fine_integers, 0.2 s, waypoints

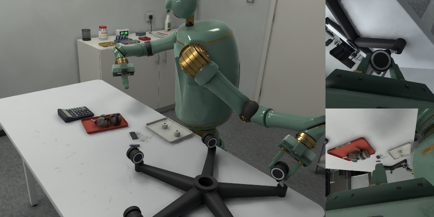R 411 -36 148, -26 70 -67, -94 -35 0, 0. L -182 567 88, 65 40 -65, -74 52 -42, 49. Base. Camera 217 1426 698, 0 -91 -42, -100 -2 3
41079,-3628,14753,-20573,14328,9151,0,-18194,56708,8804,-12324,19159,-199,4909,0,0,0

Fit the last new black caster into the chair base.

41090,-3638,14746,-20572,14329,9157,16,-18278,56659,8666,-12314,19151,-209,3907,0,2,1
